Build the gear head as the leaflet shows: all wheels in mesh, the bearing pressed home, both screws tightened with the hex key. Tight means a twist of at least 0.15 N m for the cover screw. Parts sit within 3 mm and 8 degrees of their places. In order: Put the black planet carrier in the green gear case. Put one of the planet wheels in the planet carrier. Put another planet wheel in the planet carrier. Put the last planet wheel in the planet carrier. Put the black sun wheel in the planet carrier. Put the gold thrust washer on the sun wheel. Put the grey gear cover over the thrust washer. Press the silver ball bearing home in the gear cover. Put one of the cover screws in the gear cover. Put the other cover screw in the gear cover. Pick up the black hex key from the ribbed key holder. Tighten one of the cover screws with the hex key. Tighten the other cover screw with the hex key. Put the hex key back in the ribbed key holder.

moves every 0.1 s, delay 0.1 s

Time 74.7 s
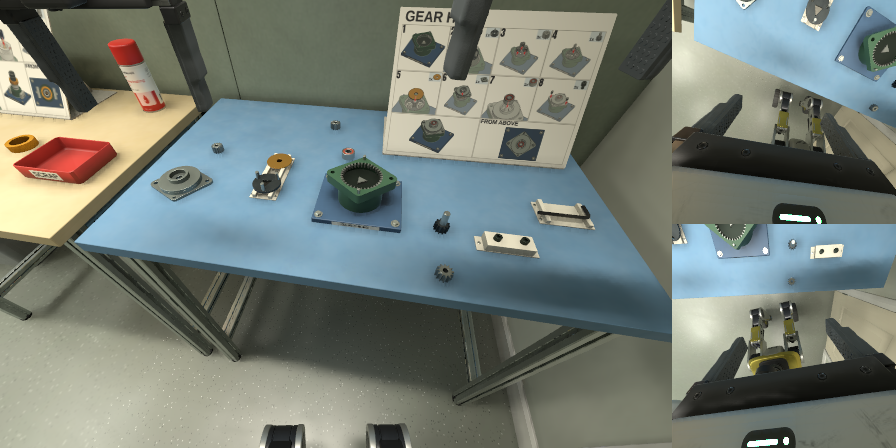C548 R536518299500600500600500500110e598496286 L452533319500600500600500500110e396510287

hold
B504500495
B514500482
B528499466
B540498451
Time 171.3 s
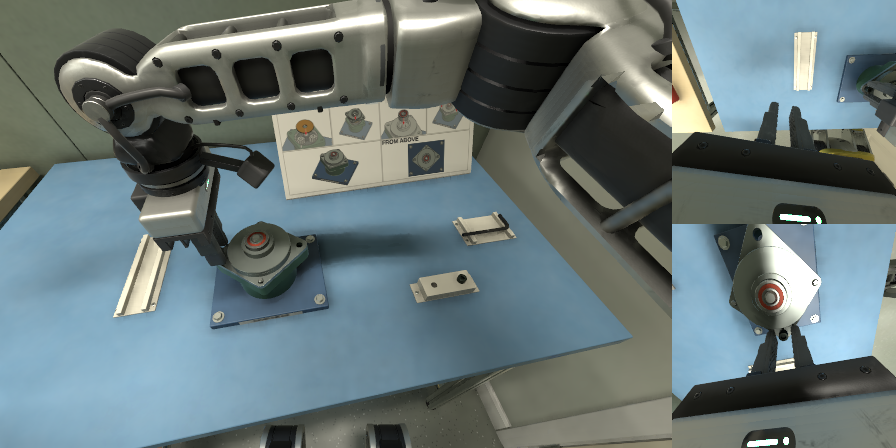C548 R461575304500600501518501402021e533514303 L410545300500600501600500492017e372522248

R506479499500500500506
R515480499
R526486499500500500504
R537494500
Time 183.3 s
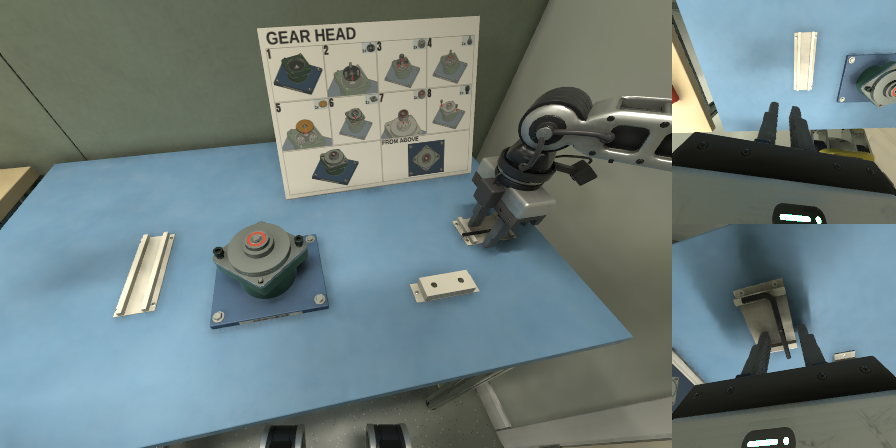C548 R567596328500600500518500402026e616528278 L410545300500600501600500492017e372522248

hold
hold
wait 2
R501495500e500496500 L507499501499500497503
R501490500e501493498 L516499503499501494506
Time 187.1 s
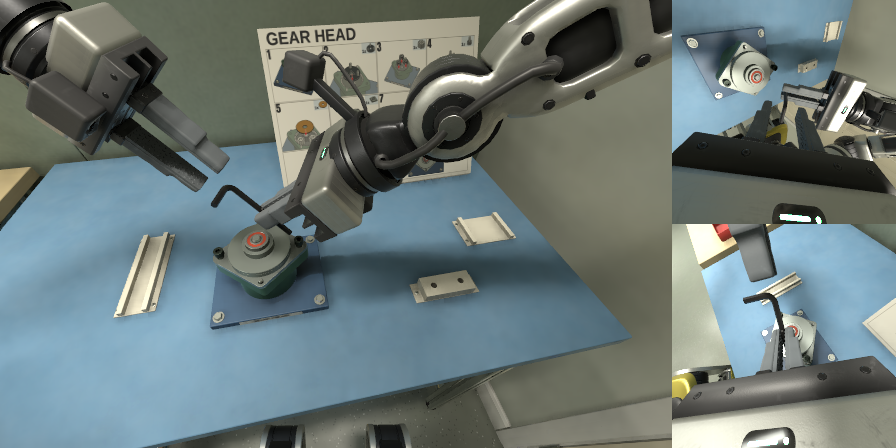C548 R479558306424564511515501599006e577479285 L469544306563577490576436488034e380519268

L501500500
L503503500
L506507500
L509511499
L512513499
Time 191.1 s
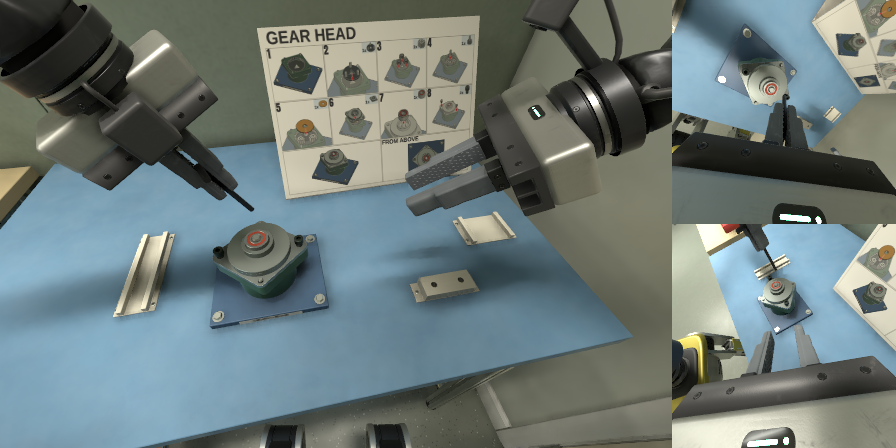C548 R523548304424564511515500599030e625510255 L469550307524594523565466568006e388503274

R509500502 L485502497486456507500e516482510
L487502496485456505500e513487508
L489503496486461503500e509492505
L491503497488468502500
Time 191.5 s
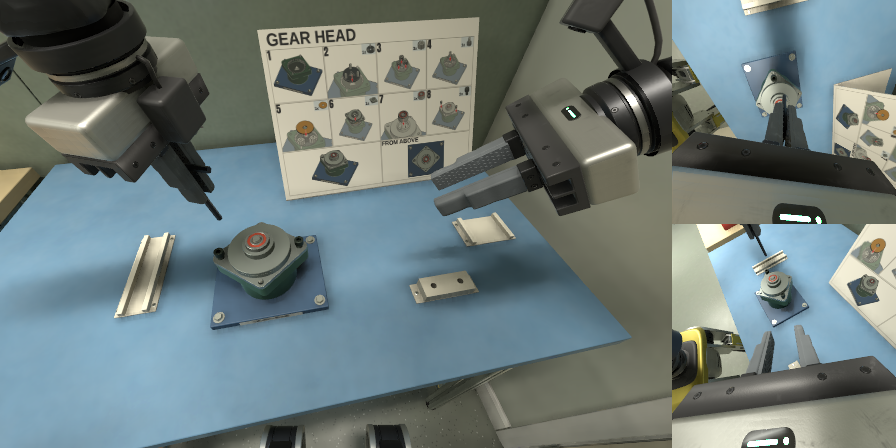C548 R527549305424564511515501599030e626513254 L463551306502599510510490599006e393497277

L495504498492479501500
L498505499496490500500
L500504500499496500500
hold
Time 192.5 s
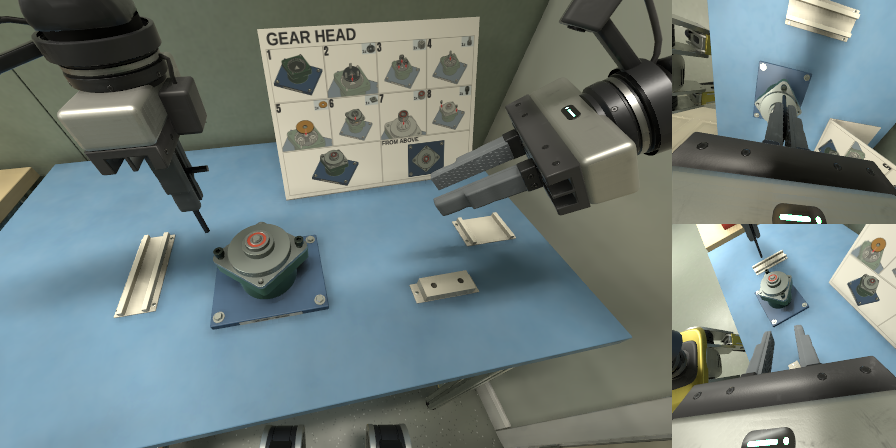C548 R527548305424564511515501599030e626512254 L461553305500600500482500598006e394498278

L500513499
L500517500
L500517501e500503501
L499514500e500500499
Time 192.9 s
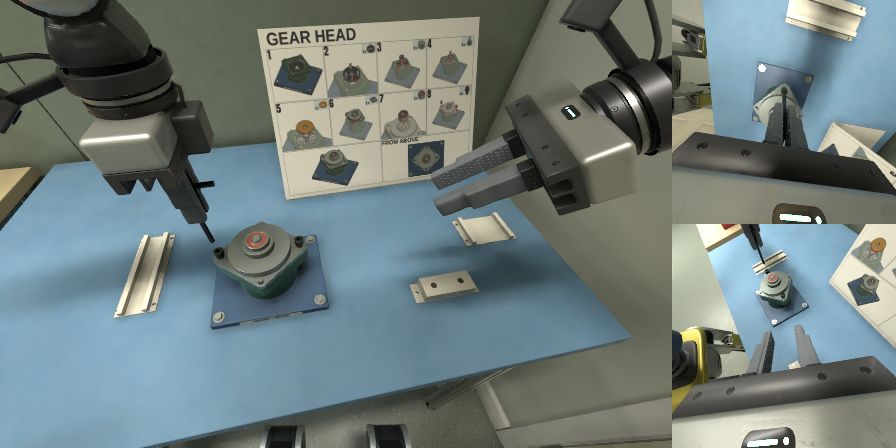C548 R527548305424564511515501599030e626512254 L461560305500600500482500598006e394499279

R500500500 L499511500e499500499
L499508500
L500505500
L500503500
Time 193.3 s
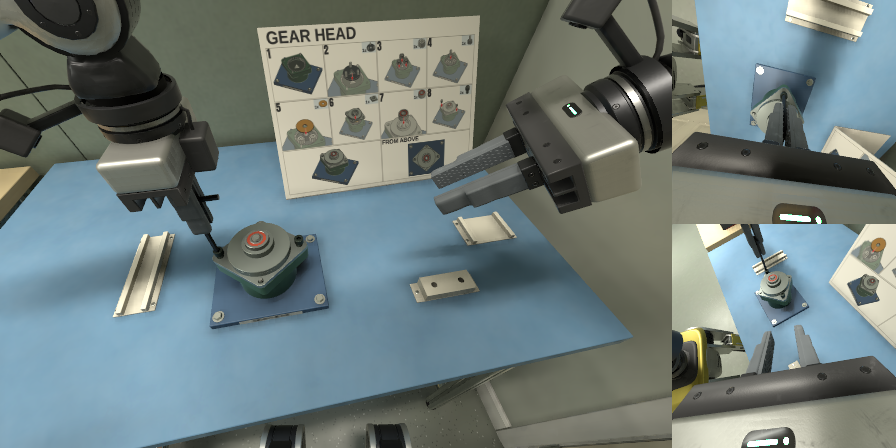C548 R527548305424564511515501599030e626512254 L461563305499600500482500598006e394499279

L500503500e501497499
hold
L500504500
hold
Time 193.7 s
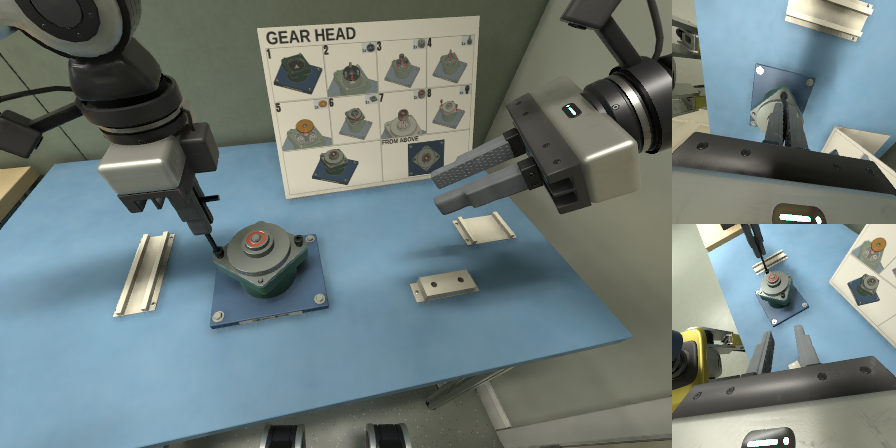C548 R527548305424564511515501599030e626512254 L461563305499600500482500598006e394498279

hold
L503503500
L505502501e505494501
Le503494500
hold
L501503500
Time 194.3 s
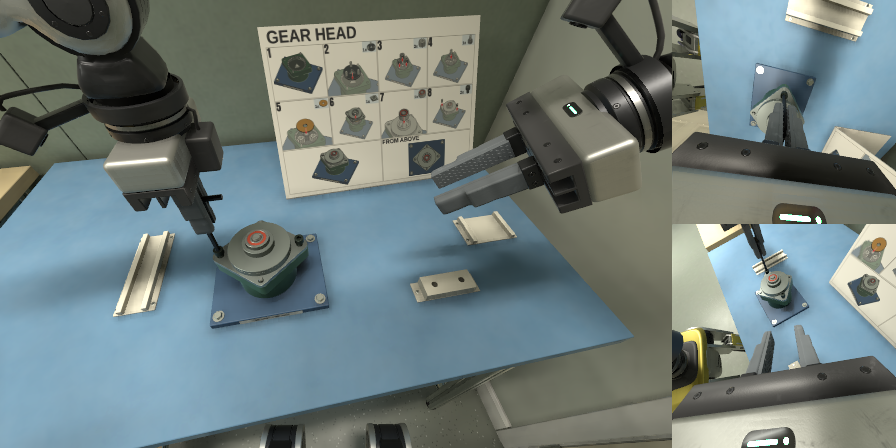C548 R527548305424564511515501599030e626512254 L461563306498600500482500598006e396496279

L500503499500500498500
hold
L500503499
hold
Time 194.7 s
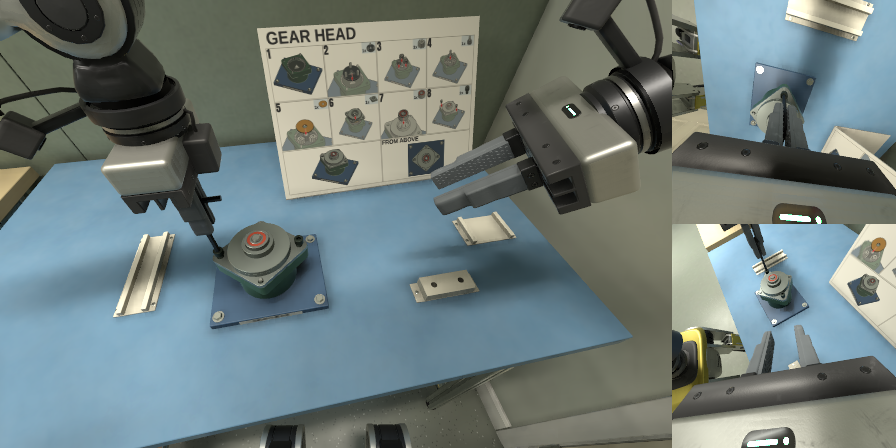C548 R527548305424564511515501599030e626512254 L461563305499600500482499598006e395497278

hold
L500502499
L500501499499503500500
L500501499499519500500
L500500499499537500500
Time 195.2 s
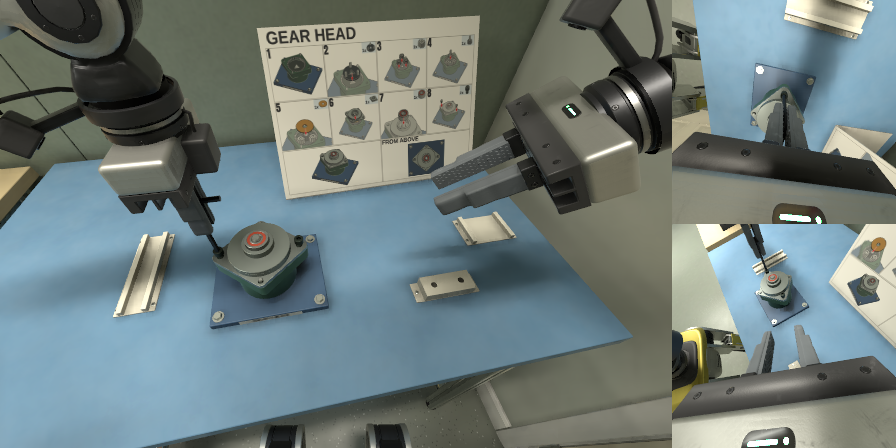C548 R527548305424564511515501599030e626512254 L461563305499600500502500600006e395497278

L500501499499545500500e498506502
L500501499500545500500e498506502
L500501499500545500500e497507502
L500501499499545500500e498507502
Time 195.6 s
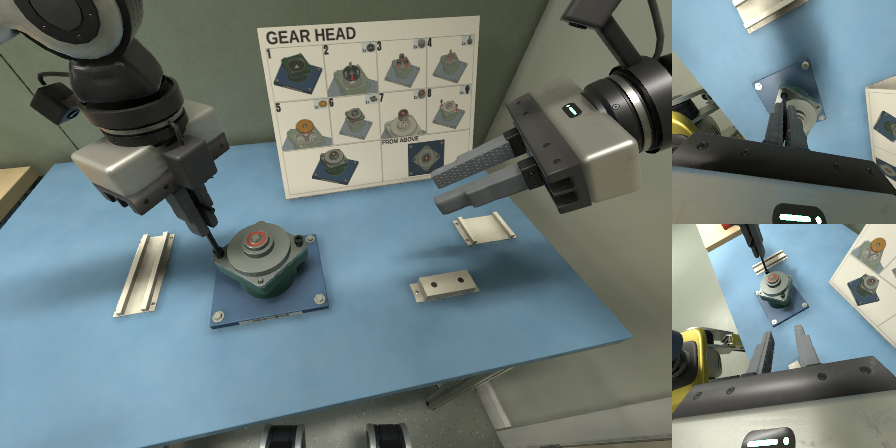C548 R527548305424564511515501599030e626512254 L461563305500600501559500581006e394501279

L500501499499545500500e498507502
L500500499499545500500e498507503
L500500499499546500500e498507503
L500501499499546500500e498507502
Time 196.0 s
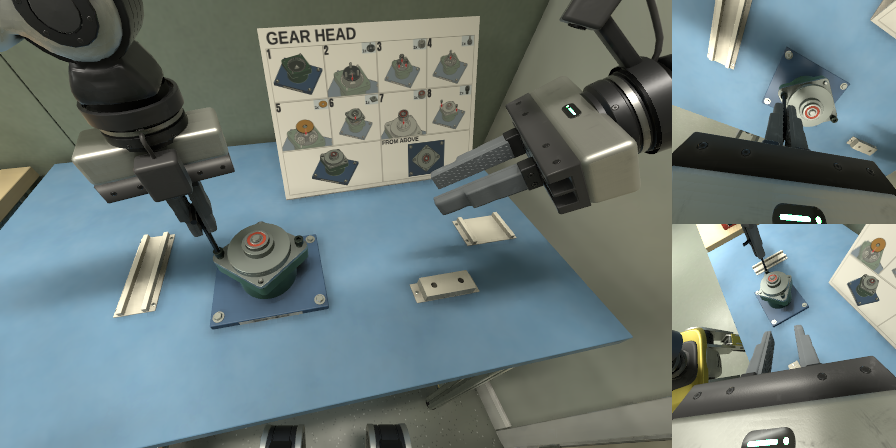C548 R527548305424564511515501599030e626512254 L461564304499600501597500524006e393504280

L500501499499545500500e498507501
L500501499499542500500e498507501
L500502500499526500500e499505502
L500504500e499502502
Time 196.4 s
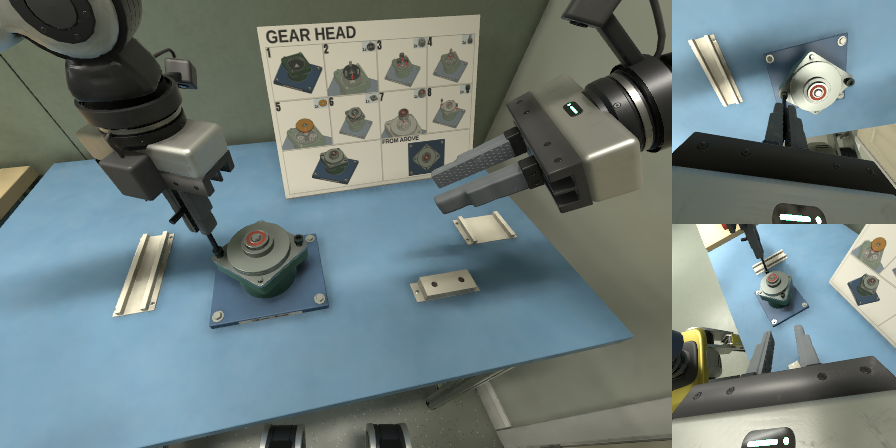C548 R527548305424564511515501599030e626513254 L460564305500600500594501466006e393506281

hold
hold
hold
L500500500500522500500
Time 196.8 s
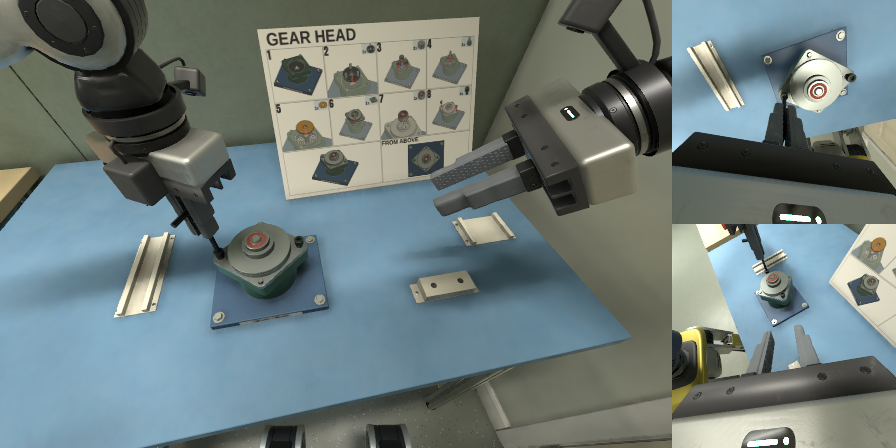C548 R527549305424564511515501599030e626512254 L460565305500600500593501462006e392507281

L500500500500543500500
L500500500500550500500
L500500501499550500500e499505501
L500500501499550500500e500503501
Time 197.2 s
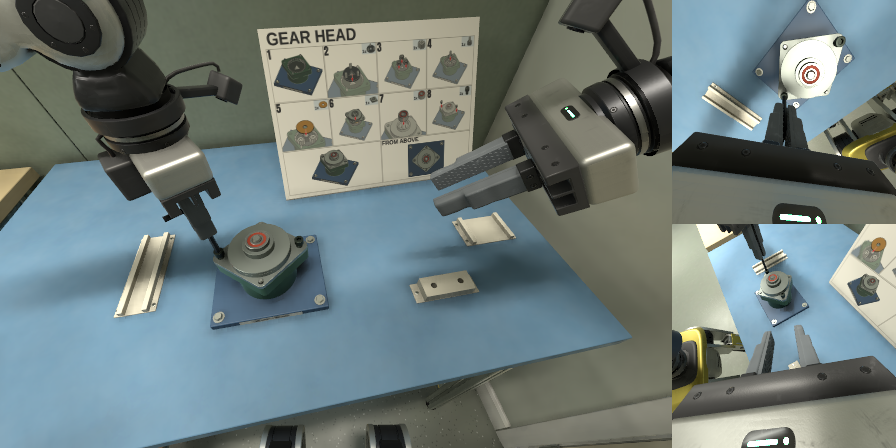C548 R527548305424564511515501599030e626512254 L460565305500600500549500413006e392509282

L500500500500551500500e499505501
L500500500501551499500e499506501
L500500500500550500500e499505501
L500500501500550500500e500505502
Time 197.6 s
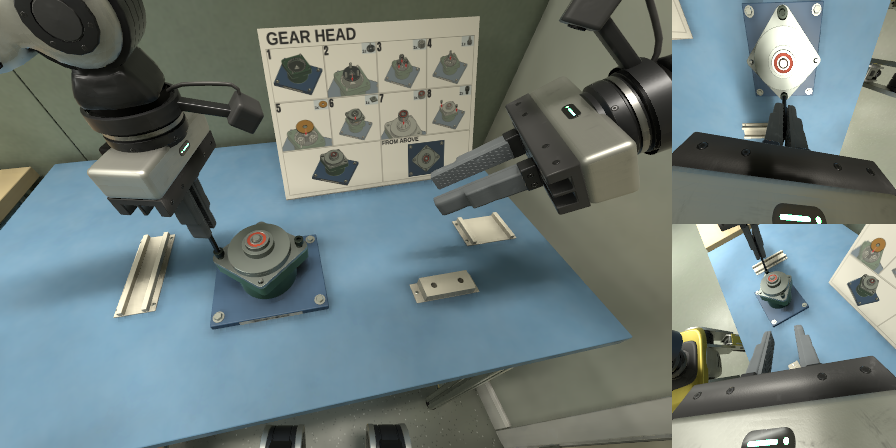C548 R527548305424564511515501599030e626512254 L460565305500600500474500403006e392511283

L500501501500551500500e500506502
L500501500500551500500e500505501
L500500500500550500500e500506501
L500500500500550500500e500506502
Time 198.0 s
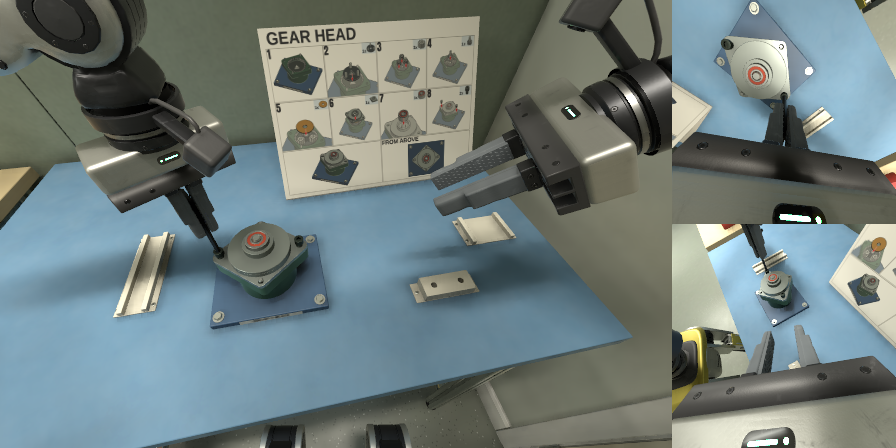C548 R527548305424564511515501599030e626512254 L460564306500600500414500449006e392514283

L500500500500550500500e500505502
L500500500500551500500e500504501
L501500500500551500500e501504502
L501500500500550500500e501505502
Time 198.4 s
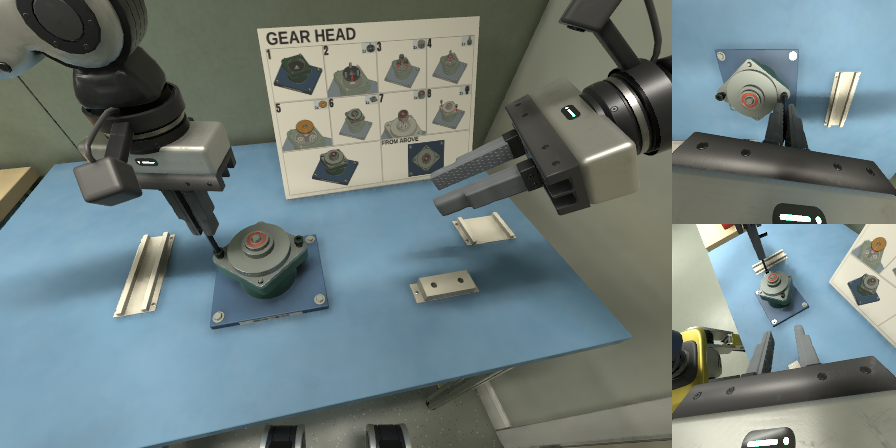C548 R527548305424564511515501599030e626512254 L460565306500600500403500524006e392516284

L501500500500547500500e501504502
L501500500500529500500
L500500500500510500500
hold
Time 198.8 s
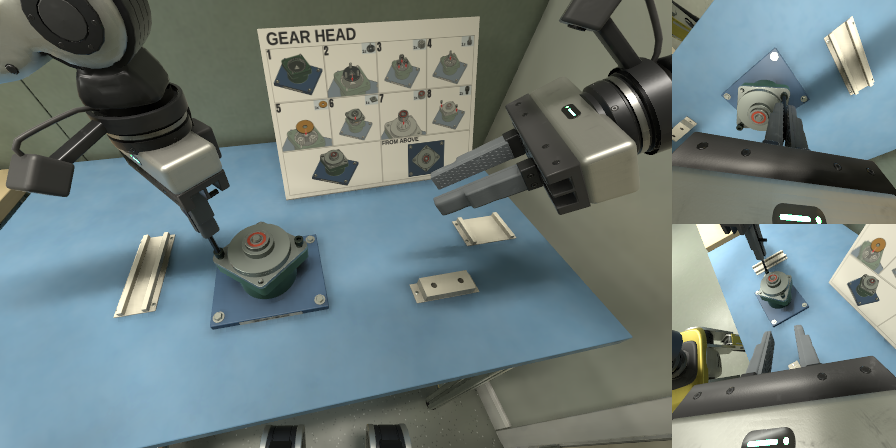C548 R527548305424564511515501599030e626512254 L461565306500600500424500565006e392517285

hold
L500496500500498500500
L500493499500493500500
L500495499500475500500
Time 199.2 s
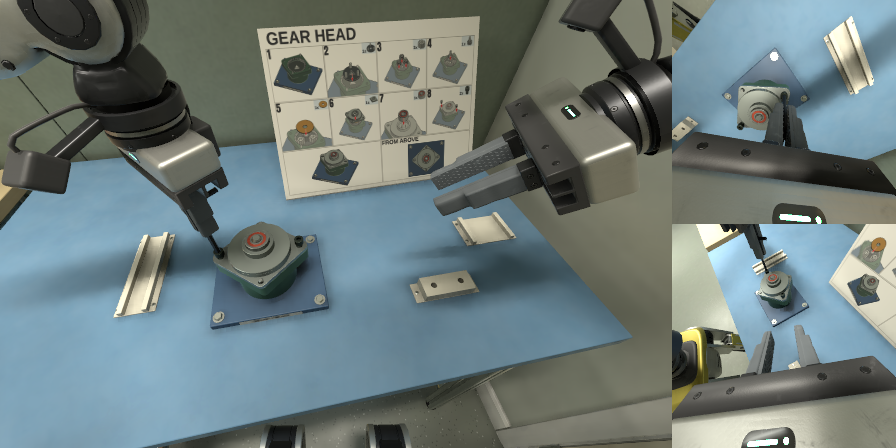C548 R527548305424564511515501599030e626512254 L461563306500600500417500556006e392517285

L499498500500456500500
L499500501500448500500e499493497
L499500500500448500500e499492497
L499499500500448500500e500494498
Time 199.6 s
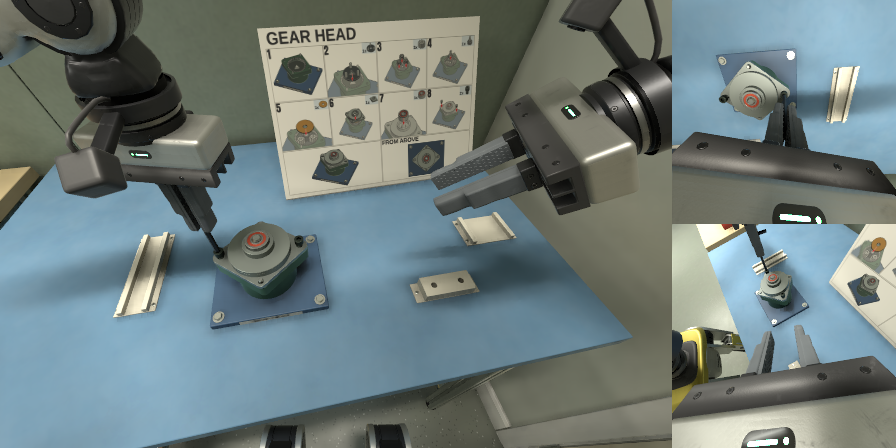C548 R527548305424564511515501599030e626512254 L460563306500600500400500492006e392514284

L499500500500447500500e500494498
L500501500500447500500e501494498
L501500500500447500500e501494499
L501499500500447500500e501494499
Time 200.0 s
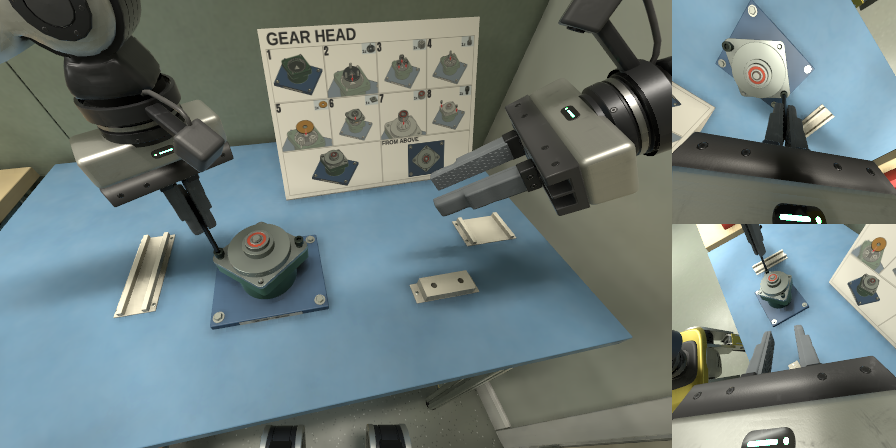C548 R527548305424564511515501599030e626512254 L460563305500600500437500422006e392512283

L500500499500447500500e501494498
L500501499500448500500e501495498
L500500499500448500500e501494498
L500500499499447500500e501493498
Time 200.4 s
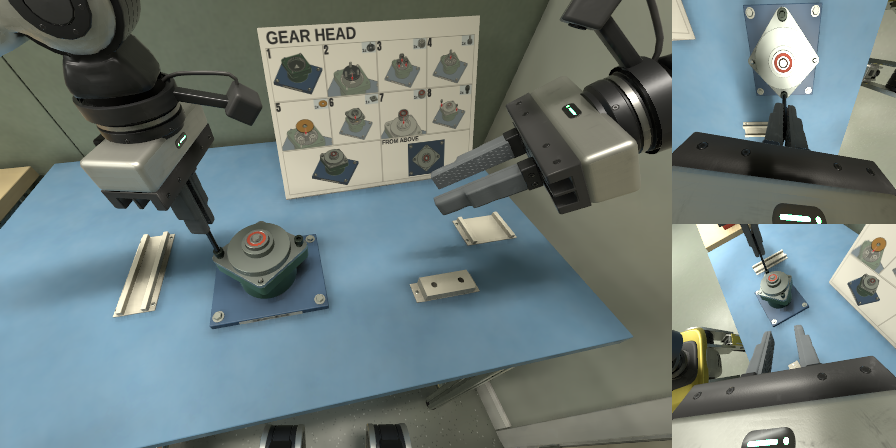C548 R527548305424564511515501599030e626512254 L460563305500600501513501401006e392509282

L500500499499447500500e501493498
L501500500500447500500e501494498
L501500500500447500500e501494498
L500500500500447500500e501493498
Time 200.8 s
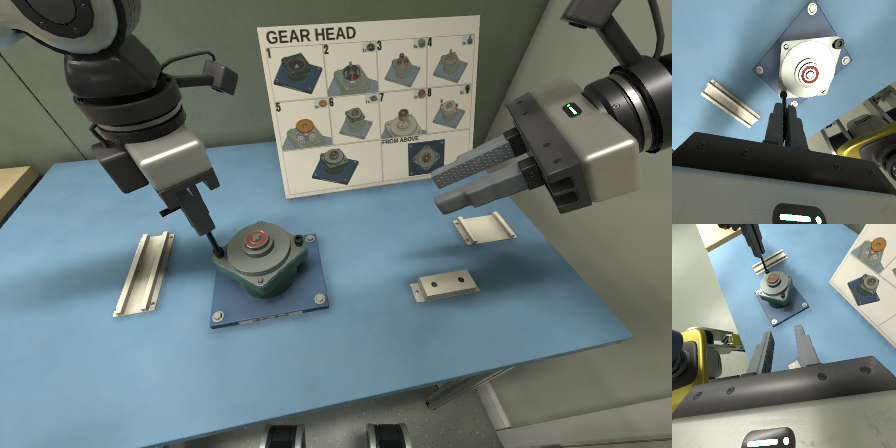C548 R527548305424564511515501599030e626512254 L461562304500600500581500442006e393506281

L500500500500447500500e501493498
L501500499500447500500e501493498
L501500499500447500500e502492498
L501500500500448500500e502492497
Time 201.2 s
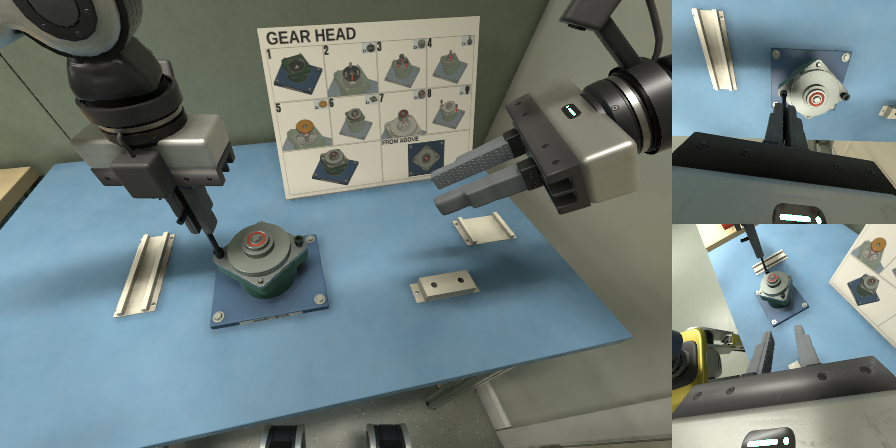C548 R527548305424564511515501599030e626512254 L461563304500600500598500519006e393503280

L501500500500448500500e502492497
L500499501500447500500e502492497
L500499501500447500500e502492498
L500500501500447500500e502492497
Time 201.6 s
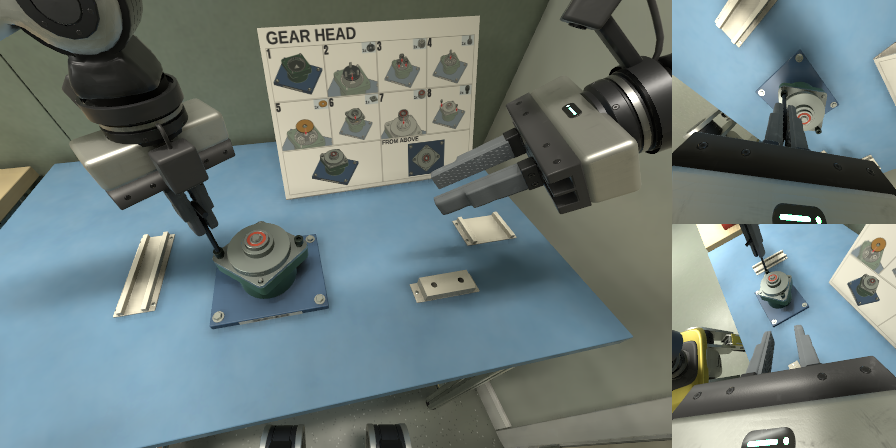C548 R527548305424564511515501599030e626512254 L461563305500600500545500589006e394499279

L500500501500451500500e503492497
L500501501500470500500
L500503500501490500500
L499505500500498500500
